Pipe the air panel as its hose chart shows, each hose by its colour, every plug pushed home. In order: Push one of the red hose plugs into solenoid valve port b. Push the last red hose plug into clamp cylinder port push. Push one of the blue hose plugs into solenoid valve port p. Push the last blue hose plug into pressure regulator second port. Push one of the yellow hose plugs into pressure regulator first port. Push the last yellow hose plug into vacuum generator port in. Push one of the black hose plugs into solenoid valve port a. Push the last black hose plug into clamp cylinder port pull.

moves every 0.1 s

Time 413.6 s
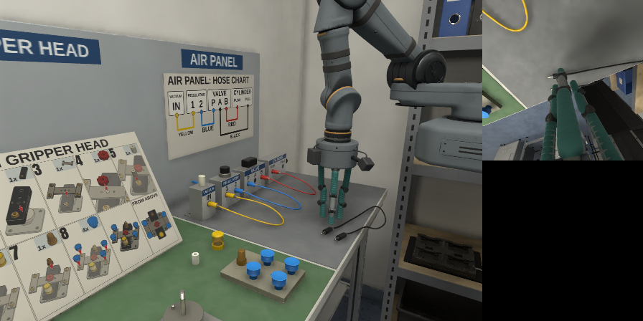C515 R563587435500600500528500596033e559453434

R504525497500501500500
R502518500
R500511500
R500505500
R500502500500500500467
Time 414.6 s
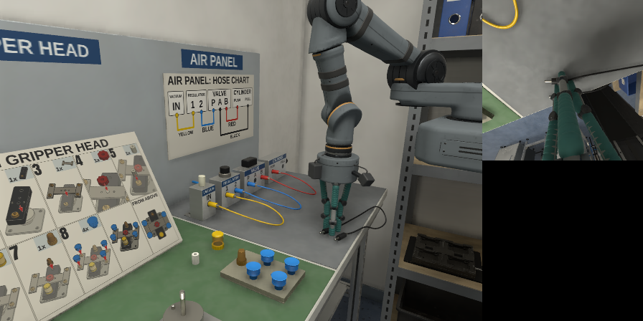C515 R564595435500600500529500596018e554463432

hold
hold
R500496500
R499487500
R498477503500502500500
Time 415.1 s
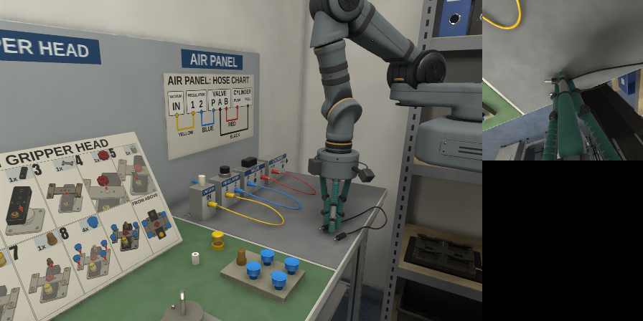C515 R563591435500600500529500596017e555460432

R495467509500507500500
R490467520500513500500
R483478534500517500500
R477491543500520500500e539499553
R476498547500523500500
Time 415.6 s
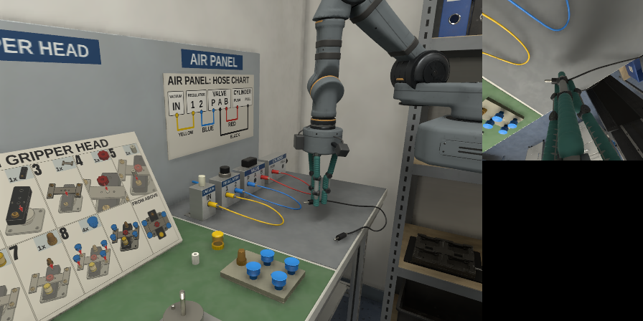C515 R555580449500600500553499585017e566447449

R477498551500527500500
R477498550499527501500
R475500547501526501500
R475501547501525500500
R477500548501524500500
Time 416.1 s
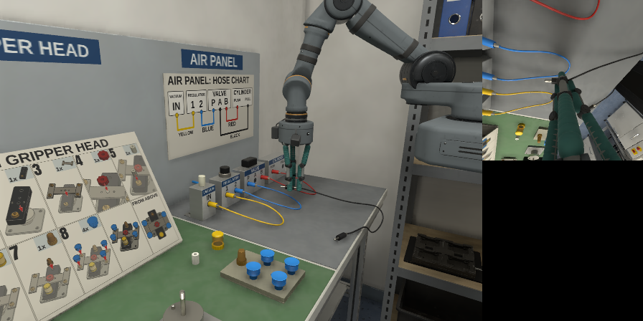C515 R543579476501600499587500549017e570452470

R477500549501523501500
R476504546502520501500
R476510542501517500500
R478513535501512500500
R483513525501506501500
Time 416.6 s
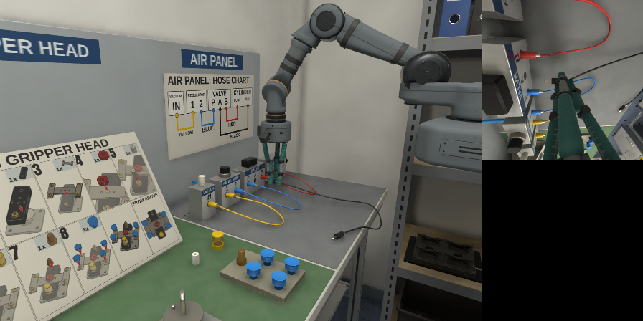C515 R532583499501600499598499520017e566462484

R490509514502502501500
R496504505
hold
hold
hold
hold
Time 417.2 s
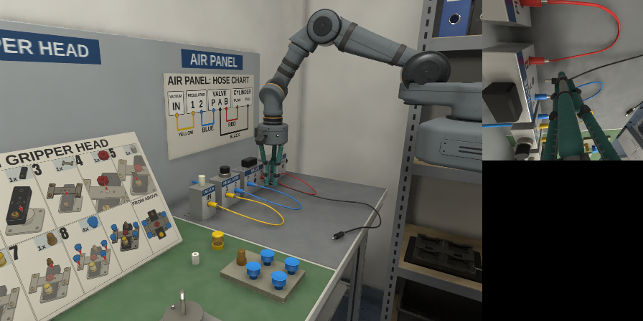C515 R530585501500600500598500519017e564465486

hold
R493500503500499500500
R486500507
R486500508500499500500
R489501507
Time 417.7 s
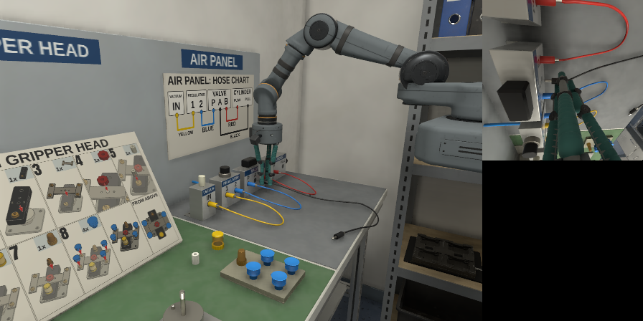C515 R526585504500600500598500521017e562467486

R490500507
R489500507
R485499510
R483499511
R485499510
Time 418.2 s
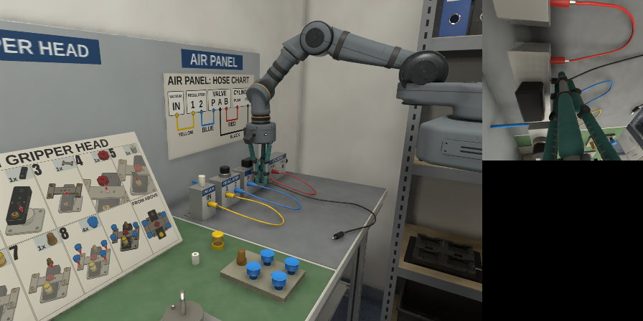C515 R522585506503600499598498520017e560472488

R489499507
R496499503
R501499499
R502498498
R502498498
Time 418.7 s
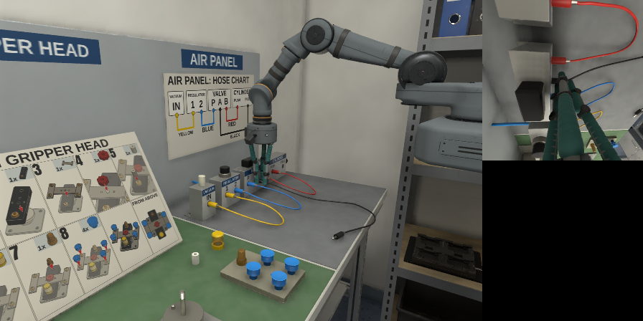C515 R522585506500600501598500521017e561470487

hold
hold
R502498498500500500515
R502498498500500500512
hold
hold
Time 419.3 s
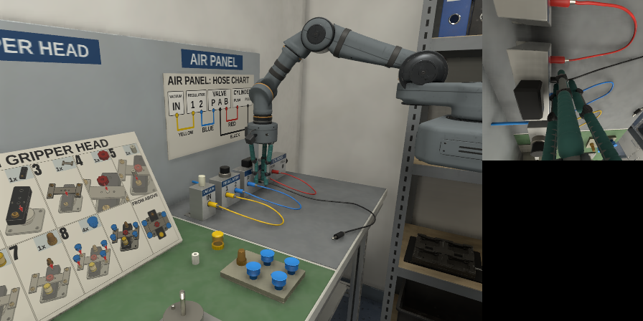C515 R522584506500600501598500521028e561470487

hold
hold
R501496499500500500504
R503487498
R509481490500499500500
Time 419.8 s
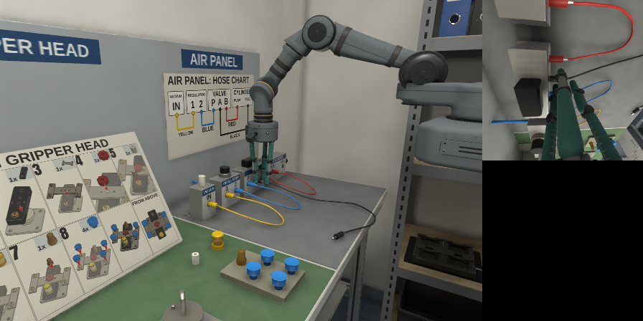C515 R523582506500600501598500521033e562468487

R517481476499497500500
R524487463499493500500
R528496456500487499500
R528501453500482499500
R528503453500479499500e509487474
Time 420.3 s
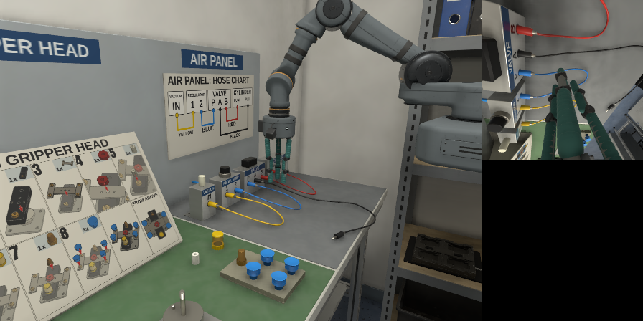C515 R535577486499600501592500538033e567454476

R528503453499477499500
R529503453499476499500
R529502453499475499500
R529502453499474499500
R528502453499475499500
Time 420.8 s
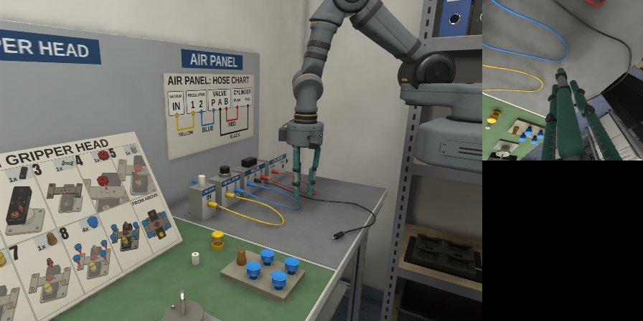C515 R548578463499600501570500572033e571449460

R528502453499476499500
R528502453499479499500e510498465
R527502454500482499500e518501465
R523502461500486500500e518502470
R517501471499491500500
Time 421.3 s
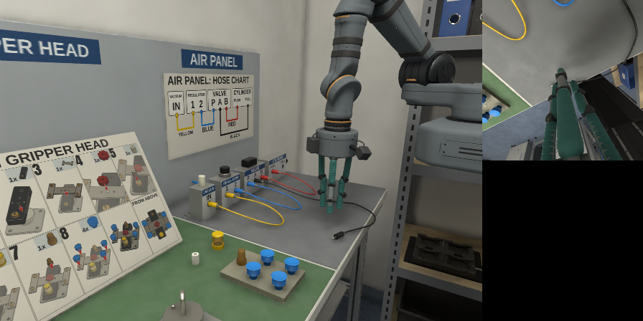C515 R563579436499600501534499594033e577448441

R509500482499495499500
R503501492
hold
hold
hold
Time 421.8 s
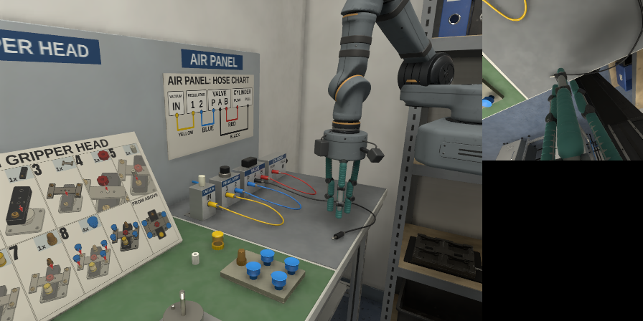C515 R566579431500600500530500595033e578448437

R505512495
R509523491
R508527491
R505526494500501500500
R502521498
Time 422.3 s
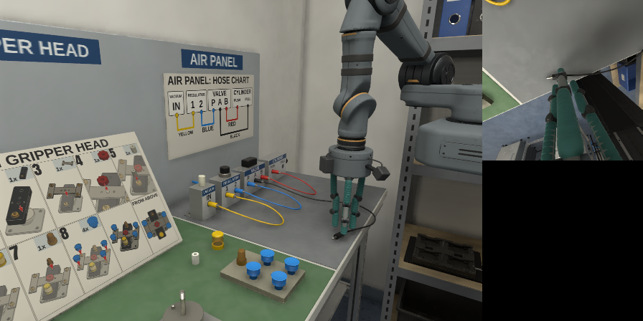C515 R569590428500600501531499595033e573458431

R500514500
R500507500
R499503500
hold
R500500501
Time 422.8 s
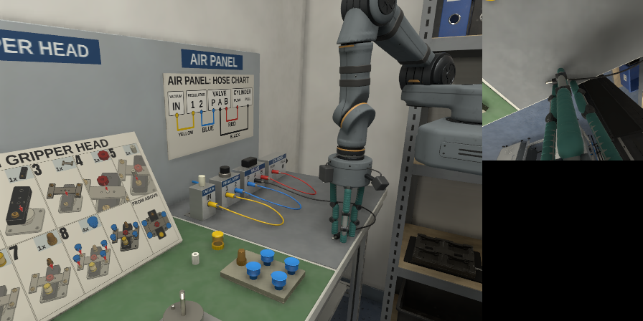C515 R569594428500600500531500595033e571462430

hold
R500500500500500500467
hold
hold
hold
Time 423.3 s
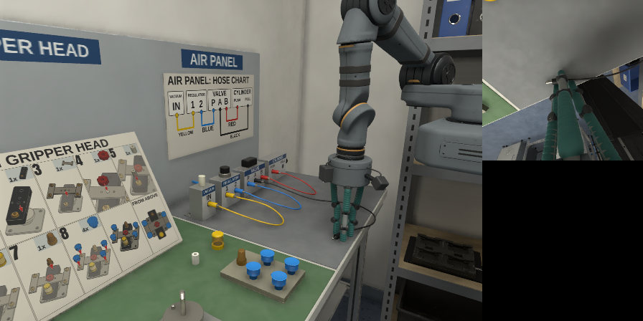C515 R569594428500600500531500595021e571462430

hold
hold
hold
hold
R500495500
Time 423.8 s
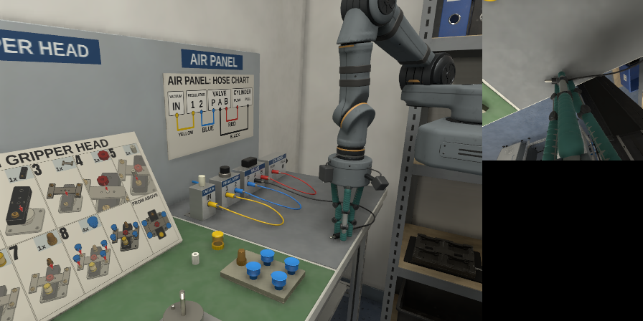C515 R569594428500600500531500595017e571462430

R500487500
R500477504500501500500
R499467512500504500500
R499468525500507500500
R498479539500510500500
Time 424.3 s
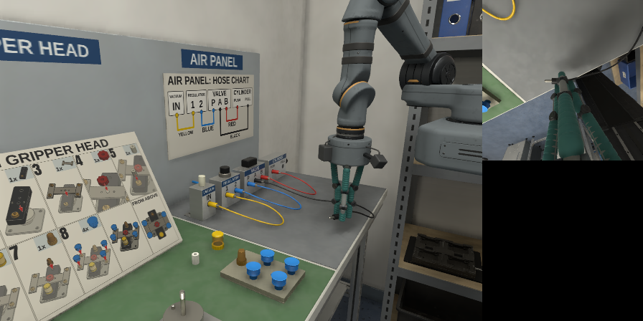C515 R568583432500600500534500594017e578449438

R497491549500512500500
R496498552500512500500
R495500552500513500500
R495500552500514500500
R496500553500515500500
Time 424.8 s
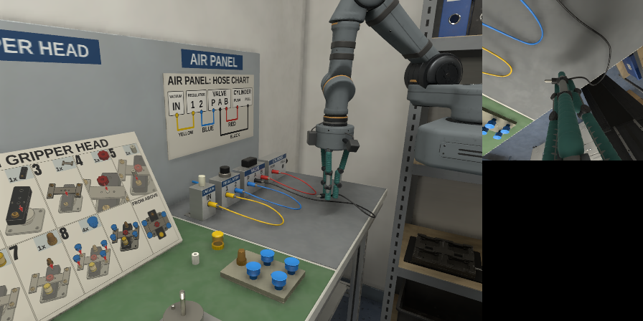C515 R567579460500600500557500582017e580448461

R497500553501516500500
R497500547501514500500
R498500535501510500500
R498500527501508500500
R498500523501507500500
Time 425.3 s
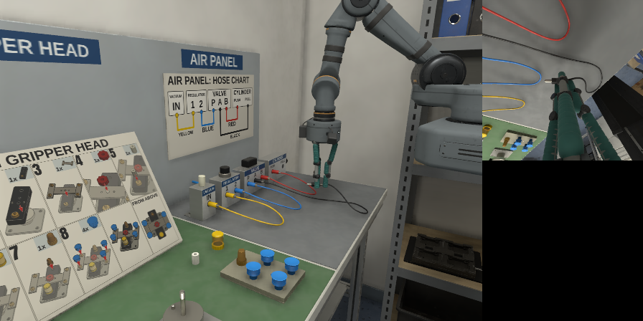C515 R566579482500600500574500567017e584449478

R498500523501507500500e472493517
R498500521501506500500e456491518
R498501517501506500500e466494513
R499501513500507500500e482498509
R500497514499508500500e496498507
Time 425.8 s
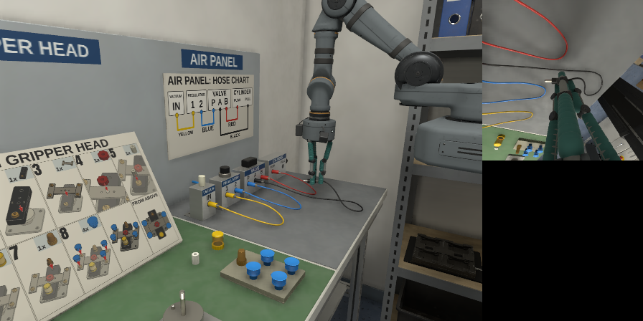C515 R566580492500600500580500560017e575448486

R501496517500507500500e504499507
R499498518500505500500e505501508
R498501524500507500500e506504512
R497500538500511500500
R497500549501513500500
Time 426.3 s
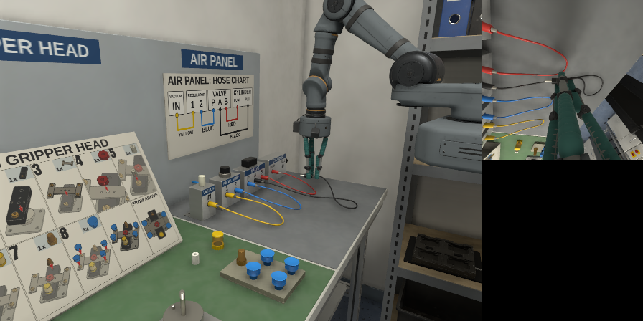C515 R565579505500600500588500547017e578449493

R497500553501514501500
R496501553501513501500
R496501552501512500500
R494504550501511500500
R492509548501509501500
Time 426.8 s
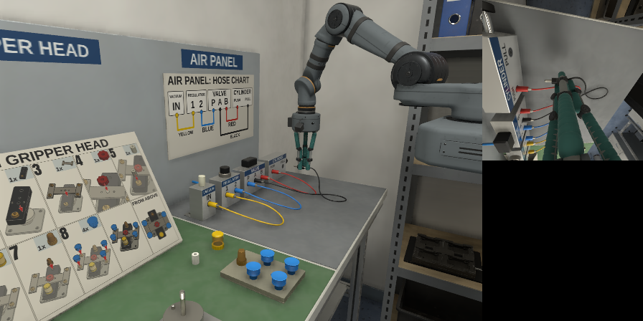C515 R564580533501600499597500525017e584458506

R492512539501506501500
R493513527
R494509515502501501500
R496504505
hold
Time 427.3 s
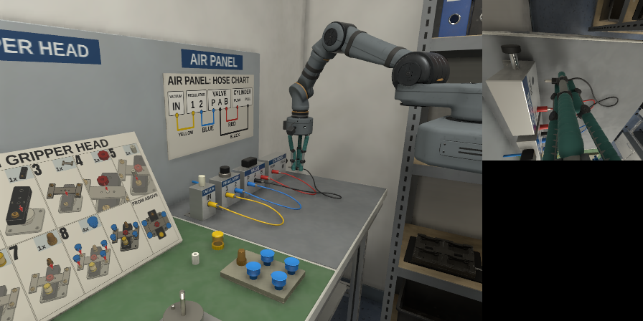C515 R561585546500600500598500519017e584468512

R500500500
hold
hold
hold
R494499504500499500500
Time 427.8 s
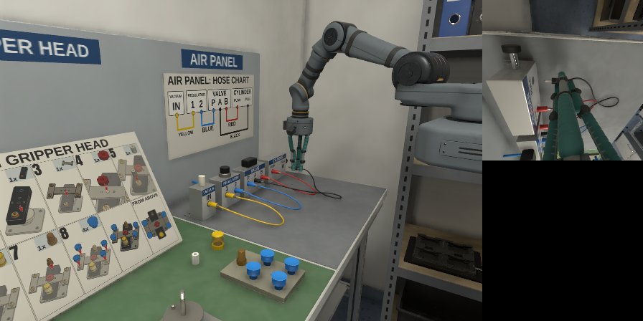C515 R561585546500600501598500519017e584468512

R488499509500498500500
R487500509
R489500507
R490500507500500500500
R489500508
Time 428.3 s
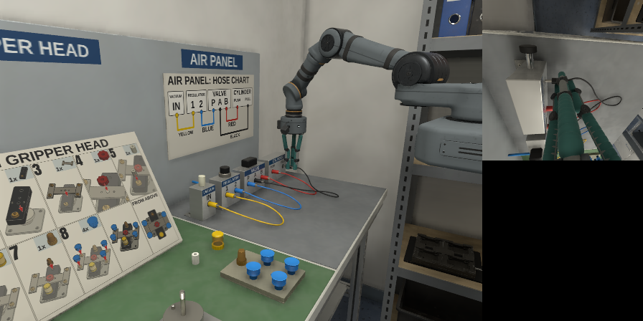C515 R556585550500600500598500521017e581473513

R486500510
R485499511
R487499510
R491499507
R497499504
